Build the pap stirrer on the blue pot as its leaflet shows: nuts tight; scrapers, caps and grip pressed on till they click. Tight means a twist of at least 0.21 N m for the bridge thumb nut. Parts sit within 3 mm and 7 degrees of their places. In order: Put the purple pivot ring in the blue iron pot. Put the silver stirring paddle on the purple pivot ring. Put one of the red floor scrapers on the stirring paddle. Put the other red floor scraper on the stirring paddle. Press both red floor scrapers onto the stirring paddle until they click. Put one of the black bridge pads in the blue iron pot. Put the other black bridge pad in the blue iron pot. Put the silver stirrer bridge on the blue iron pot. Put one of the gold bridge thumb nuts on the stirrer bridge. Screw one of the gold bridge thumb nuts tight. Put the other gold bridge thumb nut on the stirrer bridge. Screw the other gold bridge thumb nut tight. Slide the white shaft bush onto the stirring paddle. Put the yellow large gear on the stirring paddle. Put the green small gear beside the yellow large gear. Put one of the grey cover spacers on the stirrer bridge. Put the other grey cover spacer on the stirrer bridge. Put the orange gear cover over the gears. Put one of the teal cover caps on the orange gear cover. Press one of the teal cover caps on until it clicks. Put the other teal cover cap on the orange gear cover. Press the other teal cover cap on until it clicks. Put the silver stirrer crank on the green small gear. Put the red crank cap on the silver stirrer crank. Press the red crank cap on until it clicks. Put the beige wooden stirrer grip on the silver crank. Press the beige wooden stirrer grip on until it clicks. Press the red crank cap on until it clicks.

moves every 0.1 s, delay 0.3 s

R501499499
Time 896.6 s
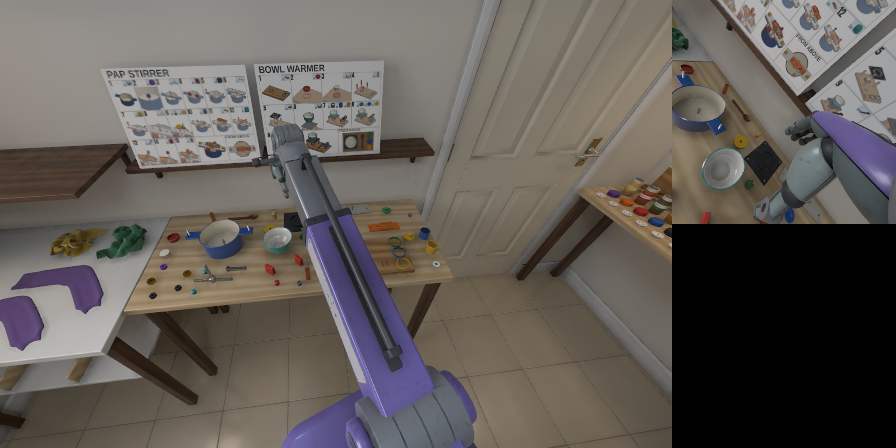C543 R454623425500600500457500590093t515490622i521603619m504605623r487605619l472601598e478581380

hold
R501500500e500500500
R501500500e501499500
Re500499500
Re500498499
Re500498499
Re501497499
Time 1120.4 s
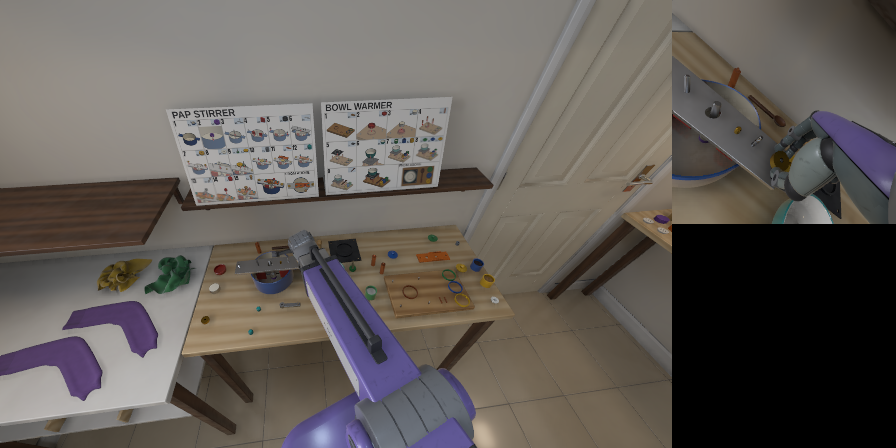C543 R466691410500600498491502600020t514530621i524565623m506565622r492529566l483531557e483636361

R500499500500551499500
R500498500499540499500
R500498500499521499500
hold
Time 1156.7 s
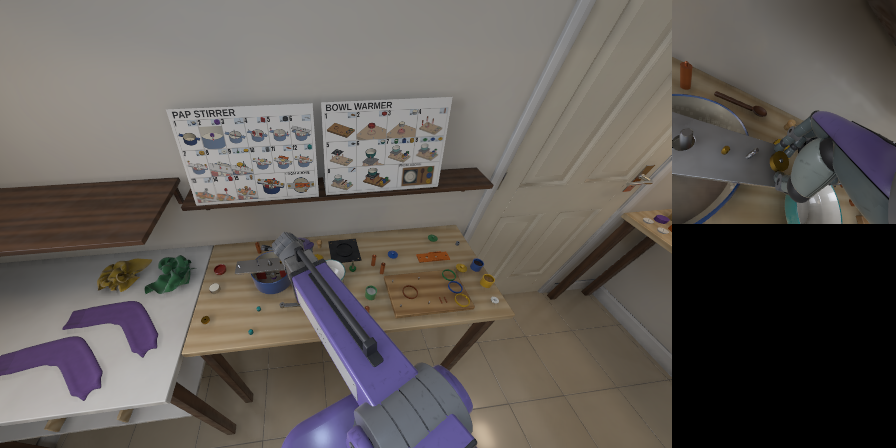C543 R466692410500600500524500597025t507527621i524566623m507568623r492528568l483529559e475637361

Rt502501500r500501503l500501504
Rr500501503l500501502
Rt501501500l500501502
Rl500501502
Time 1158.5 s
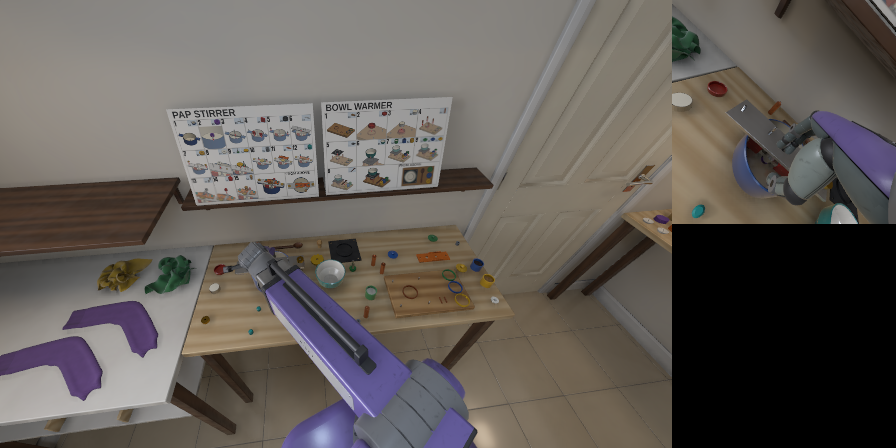C543 R433684390501600500476500597037t515522622i523573623m507574623r491531578l482533570e460631345

R454511471499479501500
R455511472499480501500
R454511472499480501500
R456511472499480501500
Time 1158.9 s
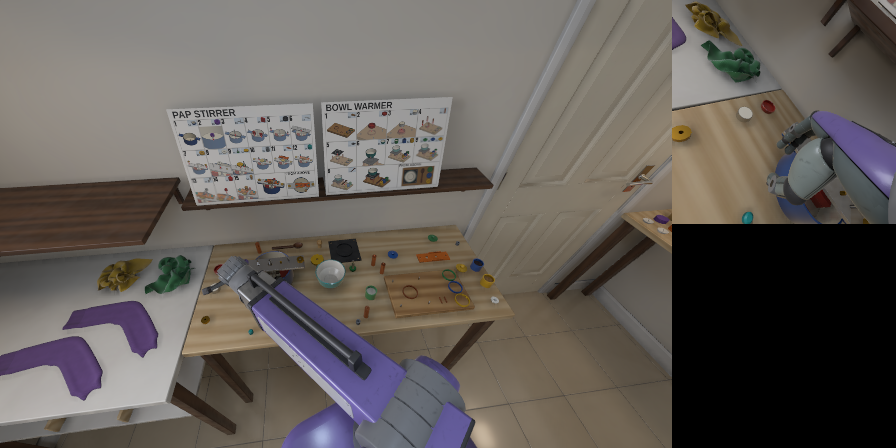C543 R413689378501600501449500586037t515522622i523573623m507574623r491531578l482533570e449635339

R459510474500482501500
R467508479500486501500
R478505486499490501500
R490502493
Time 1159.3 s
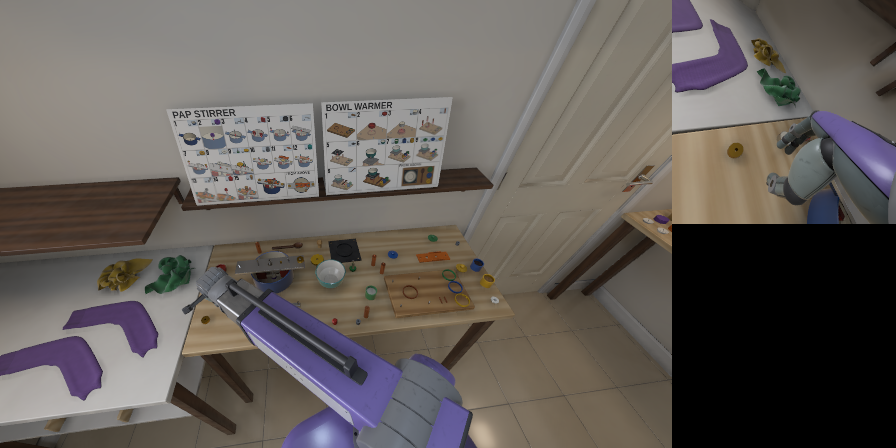C543 R394694366501600500426501568037t515522622i523573623m507574623r491531578l482533570e437639336

hold
hold
hold
hold
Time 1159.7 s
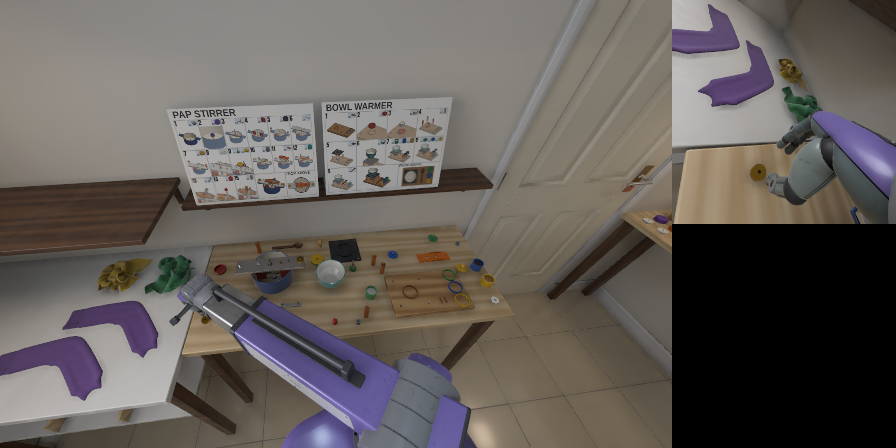C543 R384697359501600500417501556037t515522622i523573623m507574623r491531578l482533570e429641334

hold
R501499501
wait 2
R502499500
hold
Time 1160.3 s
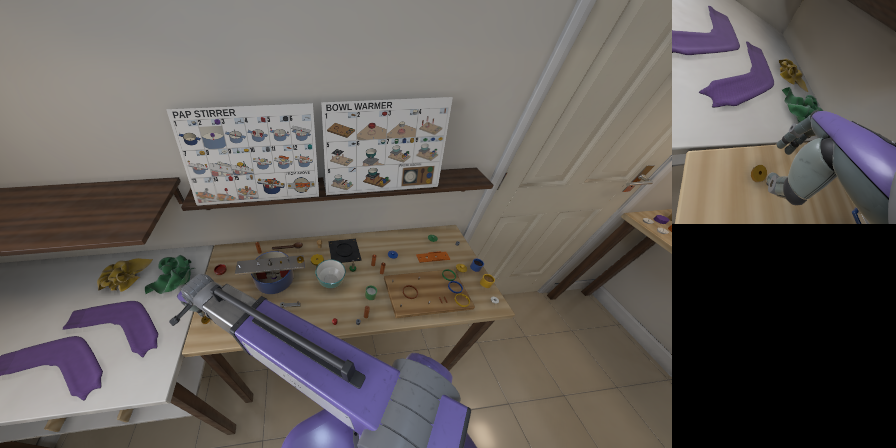C543 R384697360501600500417500556037t515522622i523573623m507574623r491531578l482533570e429642334

hold
R501508500
R502520501
R503530501
R503535501
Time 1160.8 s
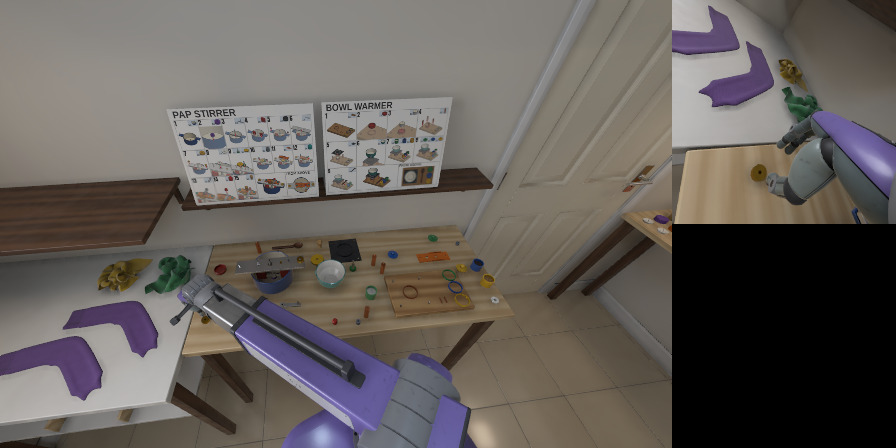C543 R384697360500600500417500556037t515522622i523573623m507574623r491531578l482533570e430642334

R503530500
R502521500
R501510500
R501504500
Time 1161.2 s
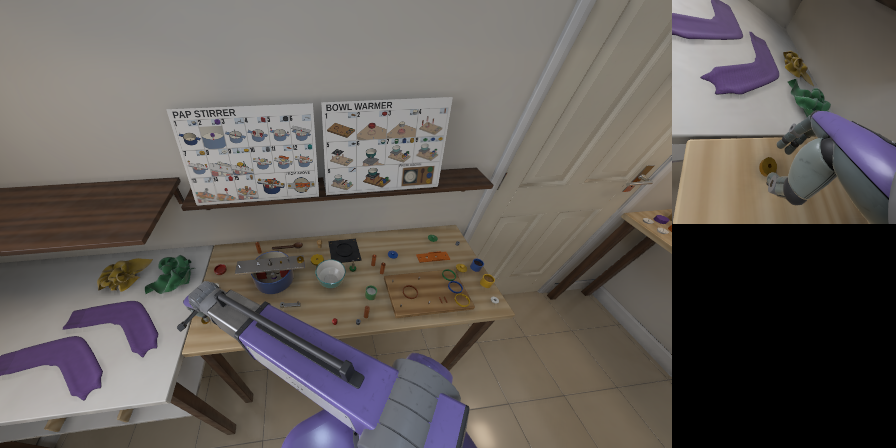C543 R384709360501600500417501556037t515522622i523573623m507574623r491531578l482533570e430651335

hold
hold
R500499499t500503500i500497500m500498500
Ri500498500m500499500
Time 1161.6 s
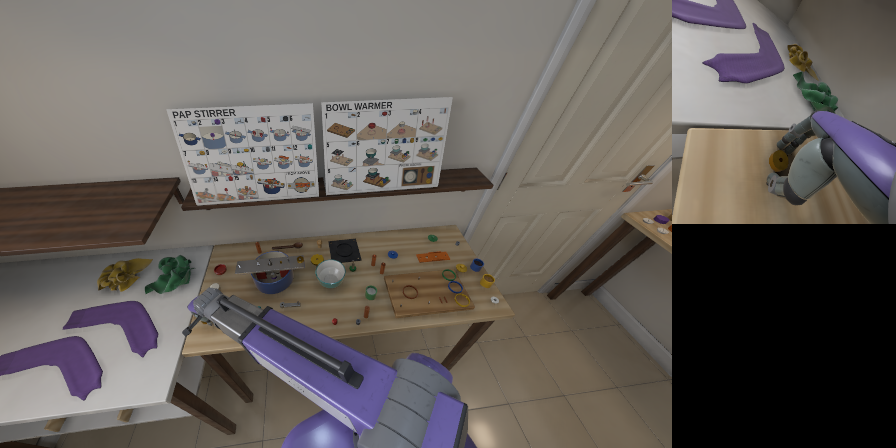C543 R385715360501600500417501556037t515522622i523573623m507574623r491531578l482533570e430657335

R500499499500499501500t501512497i500494499m499495499r500500497l501499499
Rt502521493i499489498m499490497r500499496l501499496
Rt502521493i499489498m499489497r500499496l502499496
Rt499493502i500502500m500502501r500500501l500501502
Rt499490503i500503501m501503502r500501503l500501502
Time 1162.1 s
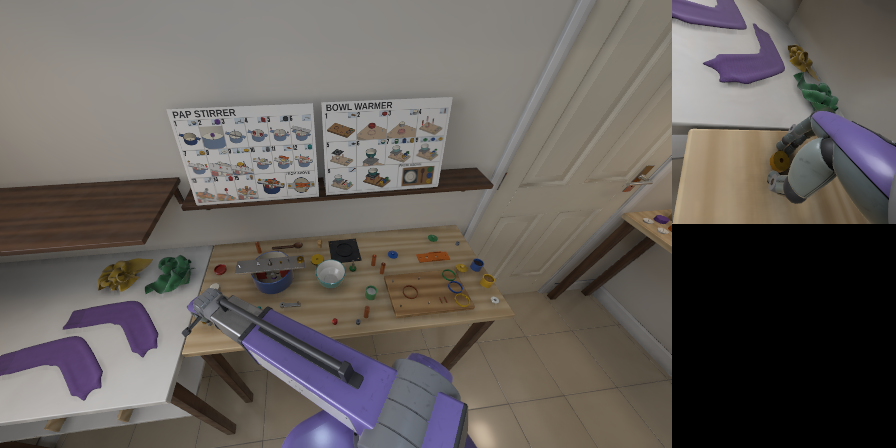C543 R384715360500600500417500555030t515526622i523570623m506572622r491531578l482532570e430657335

Rt499493502l499501504
Rt500503500i500499500m500499500r500500499l500500501
Rt501511497i500495499m500495498r500499496l501499497
R501499500i500494499
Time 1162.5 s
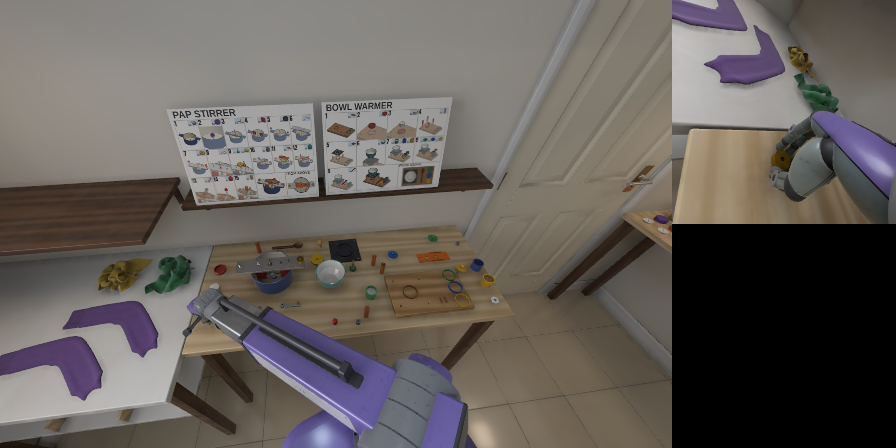C543 R384715360500600500416500555027t515528621i523569623m506569622r491531577l482532568e430657335

Rt500507498m500496499r500499496l502499496
Rr500499496l502500496
Rr500499496l501500496
Rr500499496l501499496
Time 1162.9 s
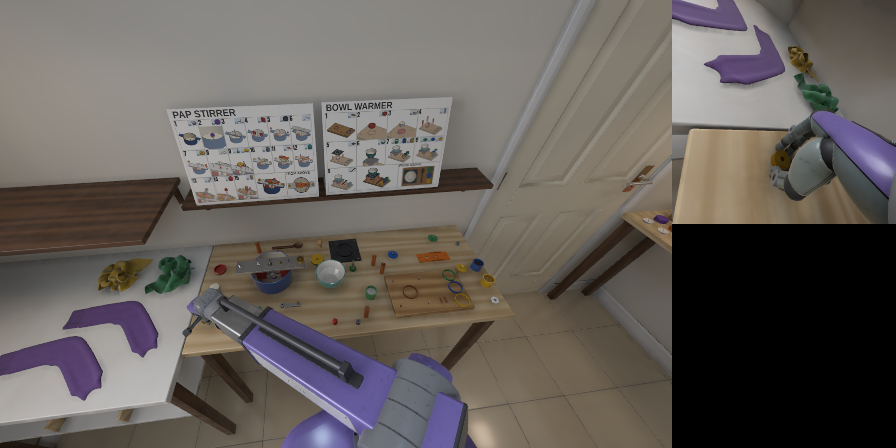C543 R384715360500600500416500555022t516531621i524568623m506568622r492530575l483531567e430657335

Rm500496499r500499496l500499496
R501496500t501507498r500499496
R501493500r500499496l500500498
R501487500r500500496l500501498
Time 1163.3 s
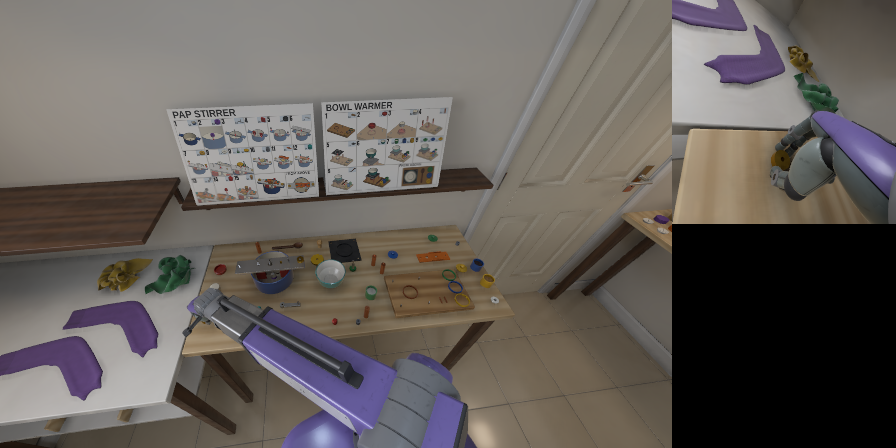C543 R384715360500600500416500555022t515531621i524567623m506568622r492529571l484531562e430657335

R501481500
R501479500
R501479500i499496499r500500497
R501486500
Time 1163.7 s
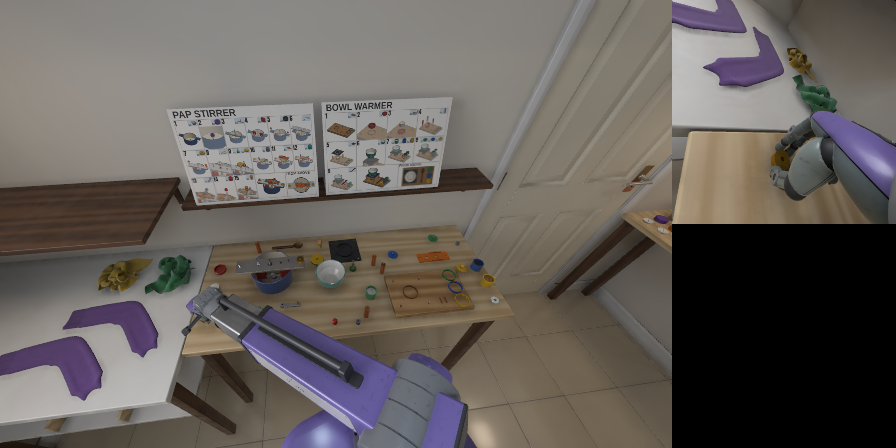C543 R384712360500600500416500555022t515531621i524567623m506568622r492528567l483530558e430655335

hold
R501498500
hold
hold
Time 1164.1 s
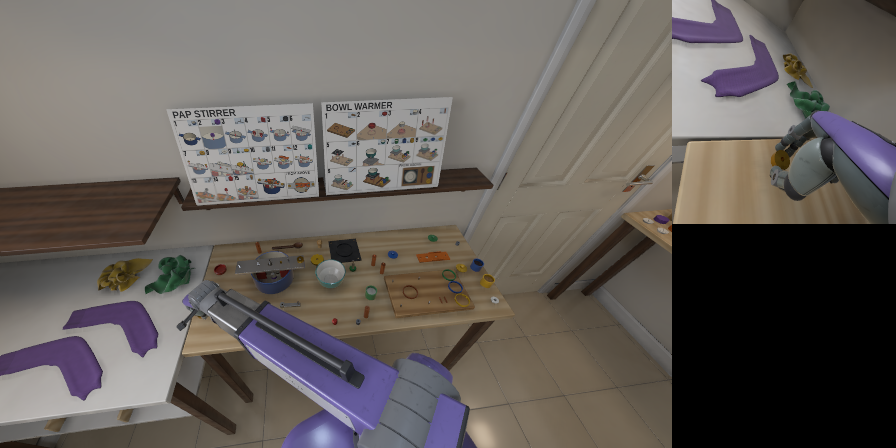C543 R384705360500600500416500555021t515531621i524567623m506567622r492529565l483531557e430648334

R501489499
R501478500
R506472508500495500500
R512473520500489500500
R517479529500484500500
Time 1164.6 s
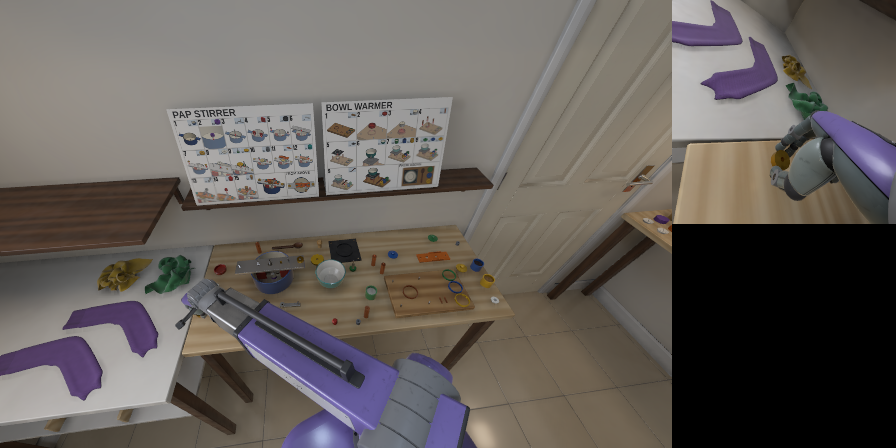C543 R384702360500600500416500555021t515531621i524567623m506567622r492528565l483531557e430647334

R519485533500481500500
R520489534500480500500
R521489534500481500500
R522490534500481500500
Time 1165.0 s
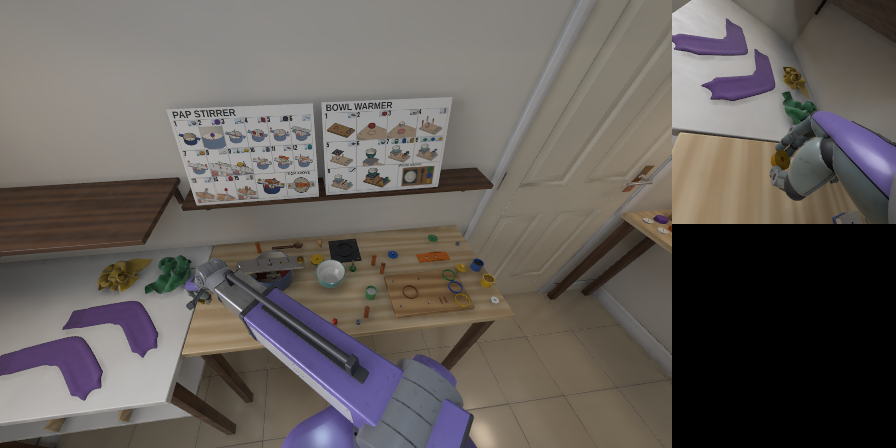C543 R389692368500600500408500540021t515531621i524567623m506567622r492528565l483531557e435638343

R522490534500480500500
R520490534500480500500
R520490534500481500500
R520491533500481500500
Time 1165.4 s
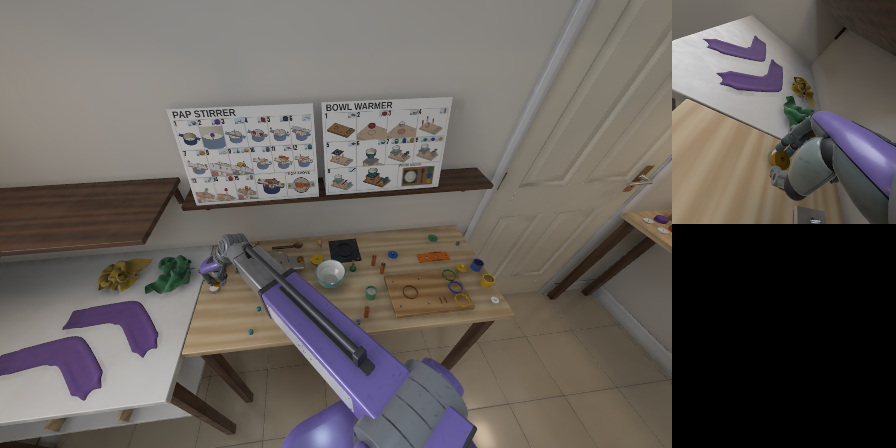C543 R398688383500600500401500512021t515531621i524567623m506567622r492528565l483531557e442635362

R519492531500482500500
R515497525500486500500
R510503517500491499500
R506505508500495499500
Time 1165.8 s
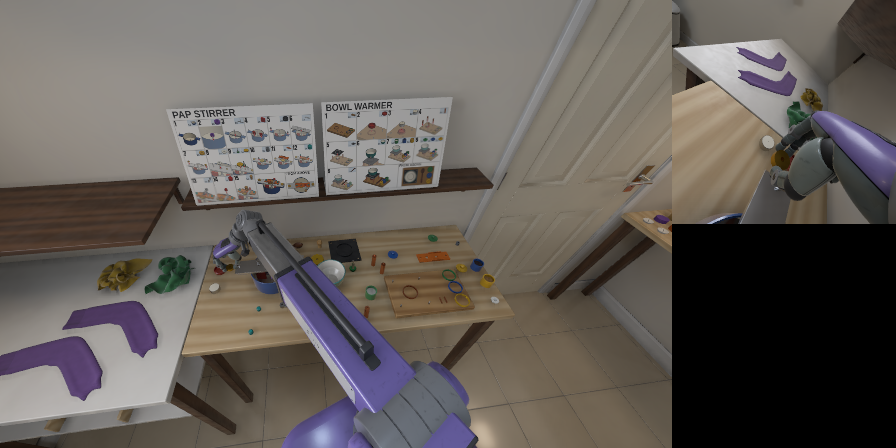C543 R405685397500600500401500484021t515531621i524567623m506567622r492528565l483531557e447632382

hold
hold
hold
hold
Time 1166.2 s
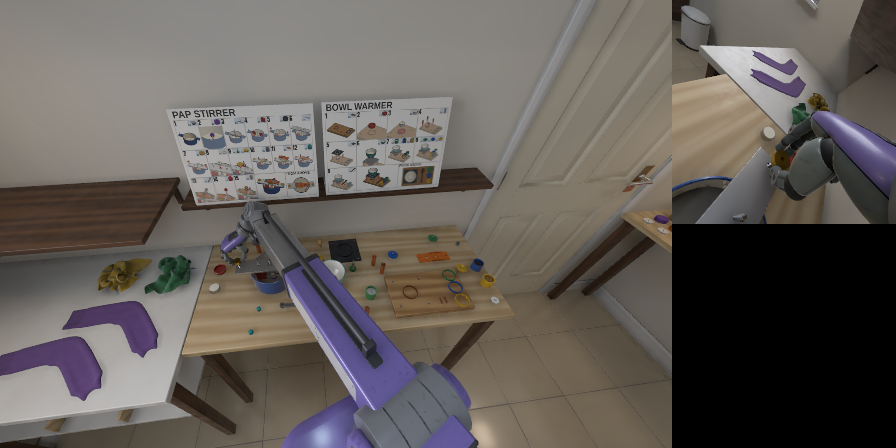C543 R409686403500600500404500472021t515531621i524567623m506567622r492528565l483531557e448633393

hold
R501498499
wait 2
R502499499
R502500499
R502501499
R501503499
R501504499
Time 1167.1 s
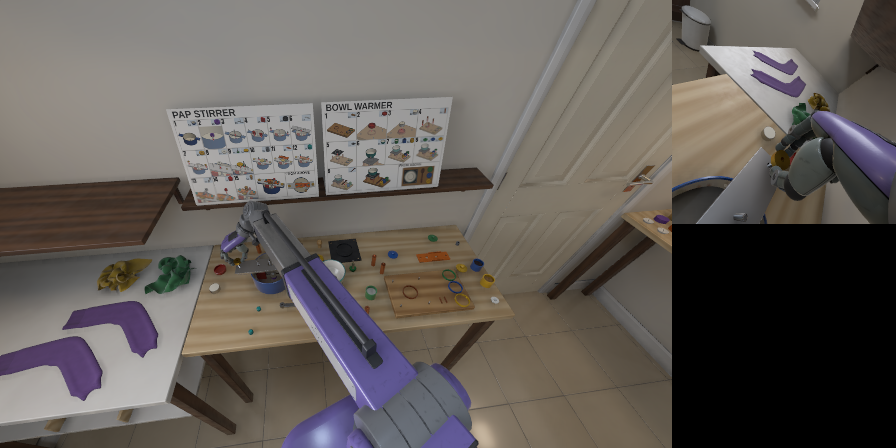C543 R409686403500600500404500472021t515531621i524567623m506567622r492528565l483531557e448633393

R501504499
R502504499
R502503500
R502502500
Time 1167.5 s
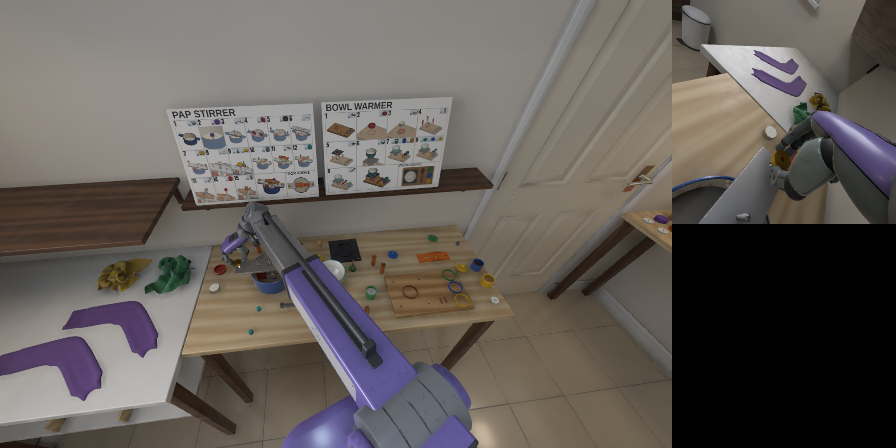C543 R409687403500600500404500472021t515531621i524567623m506567622r492528565l483531557e448634393

hold
R501499499
hold
Rt502508498m500495498
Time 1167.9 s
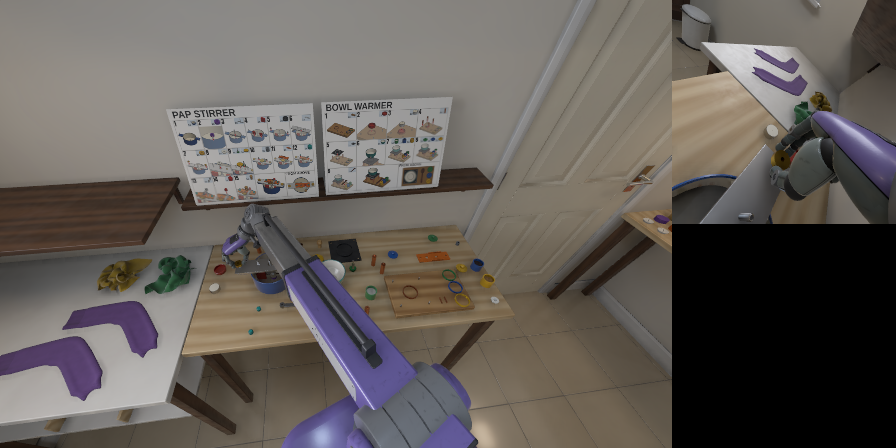C543 R409689403500600500404500472021t515531621i524567623m506567622r492528565l483531557e448636393

R502501499t503512497i499494499m500493498
R502503499500504501500t502513496
R502503499500523500500
R502500498500543500500
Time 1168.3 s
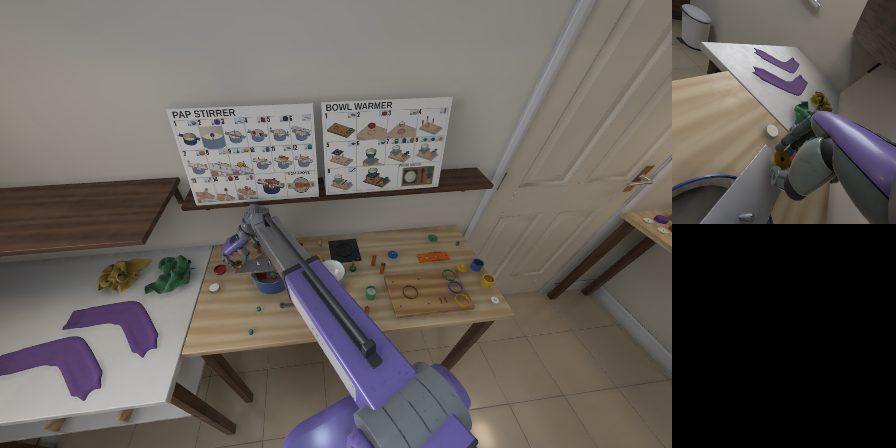C543 R409689403500600500404500472021t516531621i523567623m506567622r492528565l483531557e448636393

R502498498501553500500
R502498499501556500500
R502498499501556500500
R502498499501554501500
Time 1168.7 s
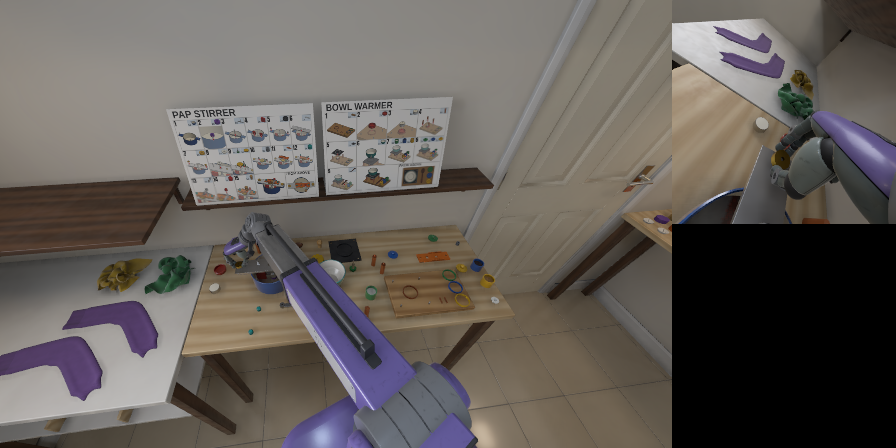C543 R409691402501600500401501512020t515532621i524567623m506568623r492528565l483531557e451637385

R502498499501554500500t501510497i499491498m499492497
R502498499501554500500
R501498500501554499500
R502498501501556499500
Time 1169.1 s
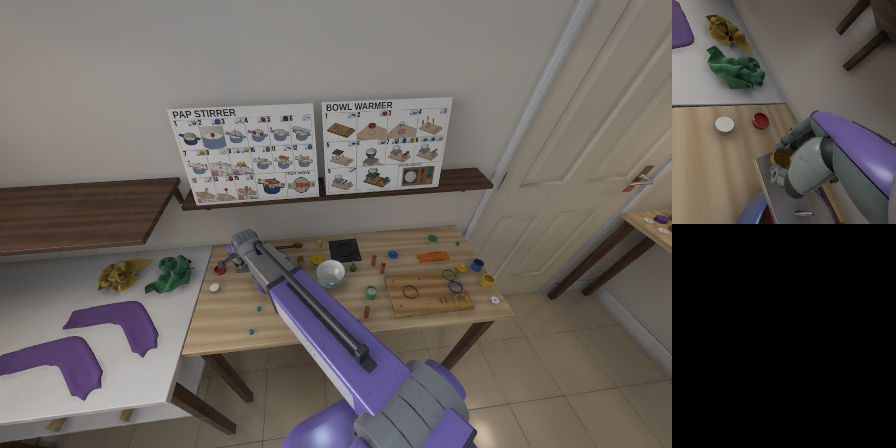C543 R410691402500600499439501579020t517533621i524569623m507568623r492528565l483531557e447636366

R502498501501557499500
R501498501501557499500t500512495m500497499
R501498501500557499500
R501498501500556499500t501514495i498494499m501500500
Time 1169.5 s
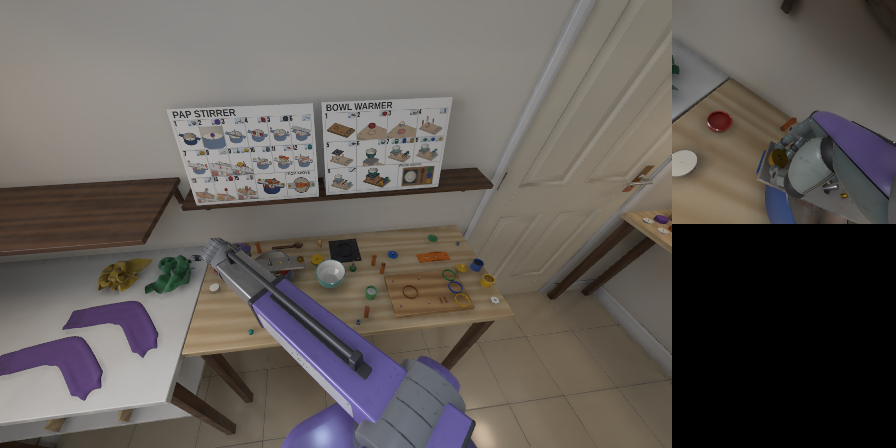C543 R410691402499600499513501599019t516532622i524567623m506564621r492528565l483531557e431636358

R502498501500555498500
R502498501499554499500t504515495i499496499
R503498501499538499500m500499500
R503498500499517499500
